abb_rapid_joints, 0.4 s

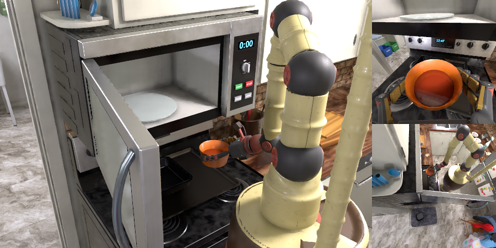R joints 80 2 54 124 128 62 -1, 294 -368 1173, 78 -41 -47, -46 -89 1, 119. Torso joints 476. Camera 177 809 1902, 16 -87 -46, -98 -18 0
MoveAbsJ [79.6,2.1,54.5,124.0,128.3,62.2,-0.9], vmax, fine, tool0;
g_MoveTo 118.9;
Set_torso [475.5];

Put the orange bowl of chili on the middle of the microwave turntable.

MoveAbsJ [75.1,-9.9,42.7,135.7,121.5,55.5,10.7], vmax, fine, tool0;
g_MoveTo 103.0;
